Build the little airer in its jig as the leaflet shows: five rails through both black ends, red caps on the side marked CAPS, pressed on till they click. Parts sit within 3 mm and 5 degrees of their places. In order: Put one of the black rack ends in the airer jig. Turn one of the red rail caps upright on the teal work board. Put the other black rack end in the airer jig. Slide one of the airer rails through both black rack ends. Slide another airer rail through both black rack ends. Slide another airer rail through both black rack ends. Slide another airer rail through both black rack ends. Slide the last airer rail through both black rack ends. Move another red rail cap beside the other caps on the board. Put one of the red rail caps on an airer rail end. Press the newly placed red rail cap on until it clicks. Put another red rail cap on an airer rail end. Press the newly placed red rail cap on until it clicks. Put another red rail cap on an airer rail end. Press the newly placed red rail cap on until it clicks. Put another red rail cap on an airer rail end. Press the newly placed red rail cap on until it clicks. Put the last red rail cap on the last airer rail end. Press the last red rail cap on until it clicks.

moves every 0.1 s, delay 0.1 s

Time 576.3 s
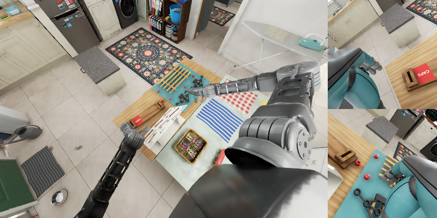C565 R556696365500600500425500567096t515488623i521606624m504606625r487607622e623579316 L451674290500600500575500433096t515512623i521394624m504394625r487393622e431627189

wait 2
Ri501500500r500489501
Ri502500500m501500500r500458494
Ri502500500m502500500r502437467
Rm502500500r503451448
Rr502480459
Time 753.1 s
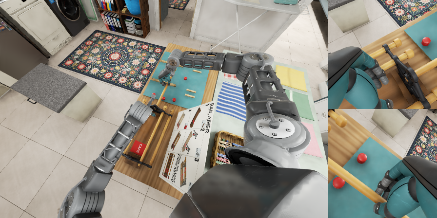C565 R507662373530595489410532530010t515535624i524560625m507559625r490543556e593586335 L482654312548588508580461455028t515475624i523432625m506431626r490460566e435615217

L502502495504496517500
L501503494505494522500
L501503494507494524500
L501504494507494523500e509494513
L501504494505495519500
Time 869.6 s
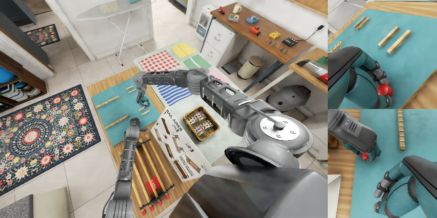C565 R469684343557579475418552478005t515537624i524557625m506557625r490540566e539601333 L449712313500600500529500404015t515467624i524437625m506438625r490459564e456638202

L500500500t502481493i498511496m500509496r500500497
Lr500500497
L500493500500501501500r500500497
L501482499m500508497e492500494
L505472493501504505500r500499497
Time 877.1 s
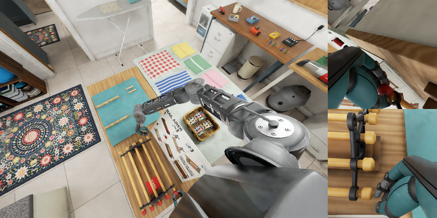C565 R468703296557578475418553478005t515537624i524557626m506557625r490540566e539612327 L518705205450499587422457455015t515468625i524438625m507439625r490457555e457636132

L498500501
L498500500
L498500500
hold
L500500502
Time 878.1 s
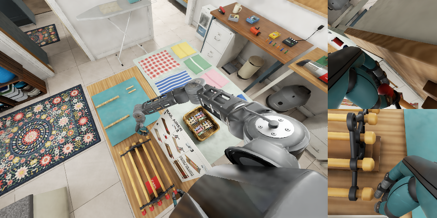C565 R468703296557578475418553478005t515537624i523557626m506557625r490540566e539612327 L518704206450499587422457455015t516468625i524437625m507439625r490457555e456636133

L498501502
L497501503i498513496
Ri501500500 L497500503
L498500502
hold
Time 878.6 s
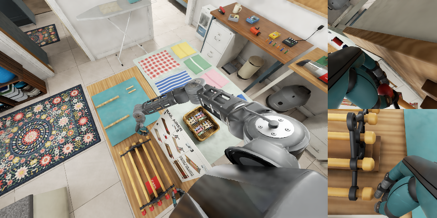C565 R468703296557578475418553478005t515537624i523557626m506557625r490540566e539612327 L517705207450499587422457455015t515468624i523437625m506439624r490457555e456636133

L499500501
hold
hold
Lt503483495i498511496m500505498
Lt501493498i499505498m500502499
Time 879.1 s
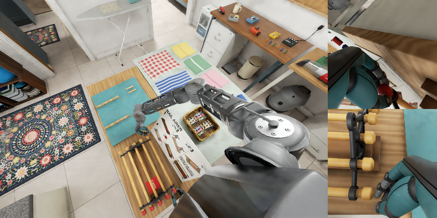C565 R468703296557578475418553478005t515537624i524556626m506557625r490540566e539612327 L517705207450499587422457455015t515468624i523437625m506439624r490457555e456636133

Ri500501499 Lt500501500i500499500m500499500
Lt500503500i500497500m500497500
Lt500504500i500496500m500495500
Lt500509500i500491500m500490500r500501504
Ri500500501 Li501494500r500501505
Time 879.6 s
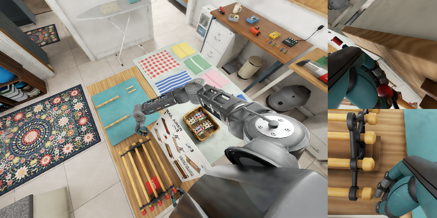C565 R468703296557578475418553478005t515537624i524557625m506557625r490540566e539612327 L516705207450499587422457455021t515471624i523434625m506436624r490457555e456636133

Lt500505500m500496501r500501505
Lt500501500r500501505
L502500497r500501505
L504500493r500501504
L507500488
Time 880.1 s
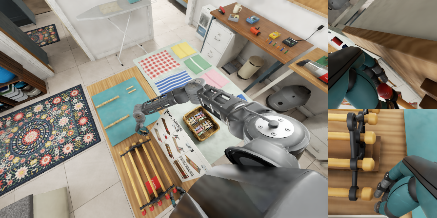C565 R468703296557578475418553478005t515537624i524557626m506557625r490540566e539612327 L517705207450499587422457455035t515478624i524428625m506428625r490459564e456636133

L509500485
L507499489
L503499496
hold
hold
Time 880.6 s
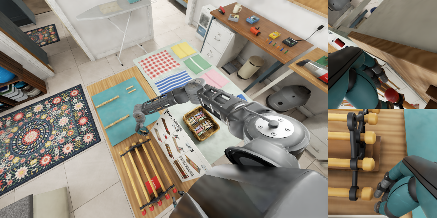C565 R468703296557578475418553478005t515537624i524557626m506557625r490540566e539612327 L520704202450499587422457455035t515478624i524428625m506429625r490460566e458636132

L501495496t500496500i500503500m501504500
L502490493500500499500t500488500i500512500m501512500
L501492496t500488500m500512500
L498497502i500509500m500505500
L497500507t501493498i499503499m499504498
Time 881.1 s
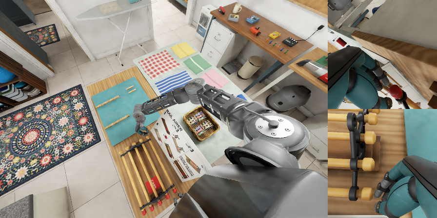C565 R468703296557578475418553478005t515537624i524557626m506557625r490540566e539612327 L520702200450500587422458455016t515469625i524438625m507439626r490460566e457634130

L496501507t500497500i500504500m500503500
L496501507t501493498i499504499m500505499
L495500507t502485494i499508497m500508497r500500497
L496500507t500498499i500501499m500501499r500500501
L496500508t500495498i500503499m500502499r500500499
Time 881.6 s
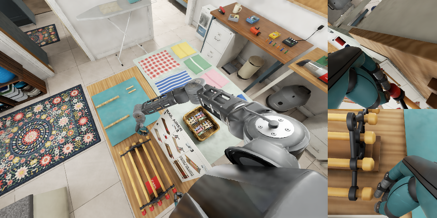C565 R468703296557579475418553479005t515537624i524557626m506557625r490540566e539612327 L519702203450500587421458455000t516457622i523446624m506446624r490460565e456635131

R501501498i500499500 L495500508t501490496i499506498m499505498r500500497
L494499507t501490496i499505499m499505498r500500497
R502501496 Lt501492498i499503500m500503499r500500497
Lt501494498m500501499r500500497
R501501496499499499500 L497500502t500508503i501496502m501495502r500500504
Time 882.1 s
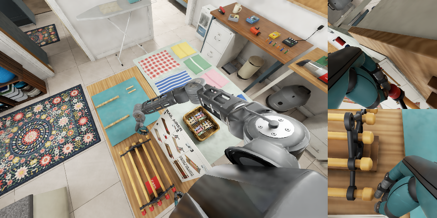C565 R468703297556579476417553479005t515537624i523557626m506557625r490540566e539612327 L518702205451501587421458456000t515455621i523447624m506448623r490460562e455634131

R501501497 L500500498i501495502
R501501498 L502499494i502495502r500500505
L504499492m500499501
L504500492
L503500494i499501499
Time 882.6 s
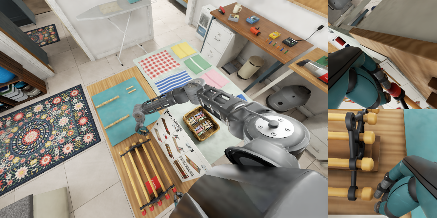C565 R468703296557578475418553478005t515537624i524556626m506557625r490540566e539612327 L519702202450500587421458455005t515463624i524442626m506443625r490460566e456634130

hold
hold
hold
R501500499
R501500498
R501500498
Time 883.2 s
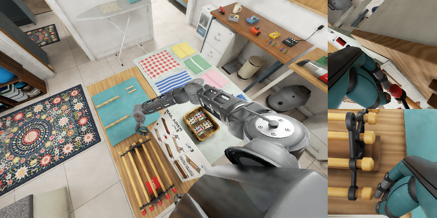C565 R468703296557578475418553478005t515537624i524556626m506557625r490540566e539612327 L520702201450500587422458455005t515463624i523443625m506443625r490460566e457634130

hold
R500500499
hold
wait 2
R495499509t500494500i500506500m500506500 L504494491499501501500t500507500i500494500m500494500
R488496516t500482500i500516500m500516500 L506488483498504503500t500518500i500482500m500484500
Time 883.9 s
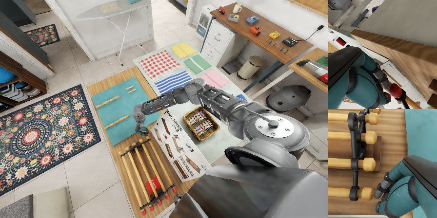C565 R468703296557578475418553478005t515537624i524556626m506557625r490540566e539612327 L520702201450500587422458455005t515463624i523443625m506443625r490460566e457634130

R479483510t500476500i500522500m500521500 L500486480496509506500t500524500i500477500m500478500
R472469500i500519500m500518500 L491487483494513510500m500482500
R469461493 L487488486493515512500
R472461491e481484501 L488490487493516512500
R479469491e484486500 L489492489493516511500
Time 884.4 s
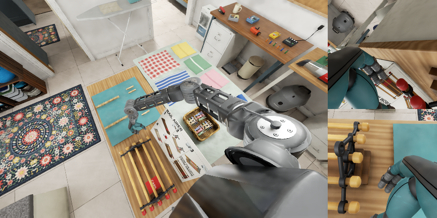C565 R457691298557578475418553478053t515513624i524581626m506581625r490540566e532608326 L519695192466502594422444473053t515487624i523419625m506419625r490460566e447625123

R485479493 L489494491493516511500
R492490496 L489496492493516512500
L490497493494516512500
L491499495493515512500
L491501496493515512500e489482495
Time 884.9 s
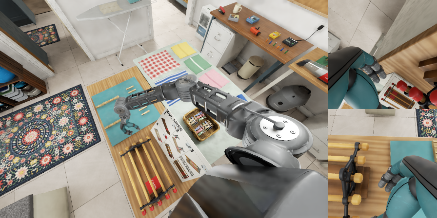C565 R450682295557578476418553478055t515511624i524582626m506582625r490540566e526604326 L514692187495511599433426505055t515489624i523419625m506418625r490460566e436611117

L491501496493516512500e489483497
L491501496493516512500
L492501496493516511500
L492501497493516511500
L492500497493516512500
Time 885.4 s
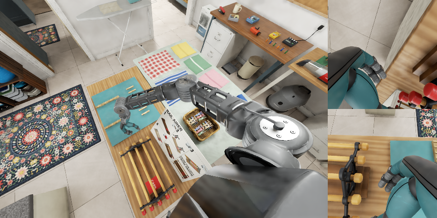C565 R450682295557578475418553478055t515511624i524582626m506582625r490540566e526604326 L510693184520526594456416532055t515489624i523419625m506418625r490460566e431602115

L493500497493516512500
L493501497492516512500
L492501497492516512500e493499507
L493501497493516512500e497500503
L494501496493516512500e496503506
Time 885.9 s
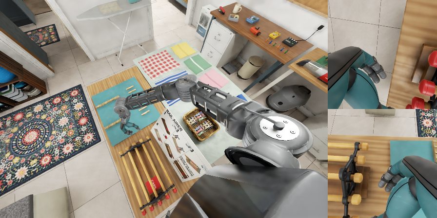C565 R450682295557578476418553478055t515511624i524582626m506582625r490540566e526604326 L506694183538545581488416553055t515489624i523419625m506418625r490460566e425600120

L493501498493516512500e495506511
L494501498493515511500
L495501498494511508500
L497500498496508505500
L498500499498504503500
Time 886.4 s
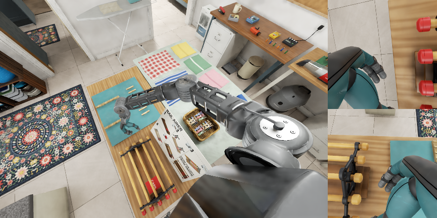C565 R450682295557578475418553478055t515511624i524582626m506582625r490540566e526604326 L504695180547563562520424562055t515489624i523419625m506418625r490460566e422602125

hold
hold
hold
L496501500503499501500t500493500i500506500m500506500
L491501500507498503500t500487500i500512500m500512500
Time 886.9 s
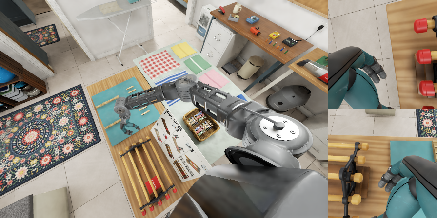C565 R450682295557578475418553478055t515511624i524582626m506582625r490540566e526604326 L503695180548565559524426562055t515489624i523419625m506418625r490460566e422603126

L486502498510497504500t500488500i500512500m500512500
L482503497513497504500t500489500i500511500m500512500
L480503497514497505500t500490500i500511500m500512500
L480503498514497505500t500490500i500511500m500511500
L483503501511498504500t500491500i500505500m500506500
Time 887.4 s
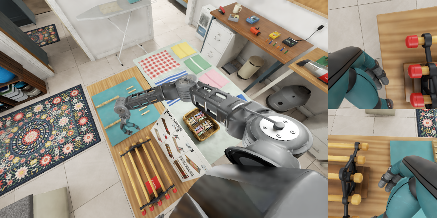C565 R450682295557578475418553478055t515511624i524582626m506582625r490540566e526604326 L495696179540555573528417548021t515472625i524436625m506436626r490460566e424596119

L486502504508498503500t500496500i500504500m500503500
L489501508t500500499i500501500
L493501508502499500500t500496498i500504499m500504498r500500499
L496500506501500500500t499500500i500501500m500501500r499500500
L499500502t500496499i500502499m500502499r500500499
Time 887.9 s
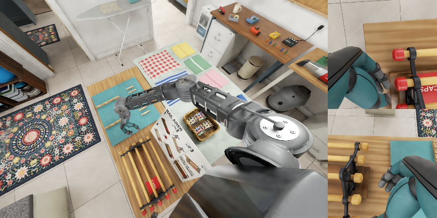C565 R450682295557578475418553478055t515511624i524582626m506582625r490540566e526604326 L488697182535547581530412538006t515464624i524443625m506444625r490460566e425594117

Lt501492498i499503499m500503499r500500497
Lt501488496i499505498m499505497
Lt501492497i499503499m500503498r500500497
L499500502t499506503i501497502m500496502r500500503
L498500503t499507503i501497501
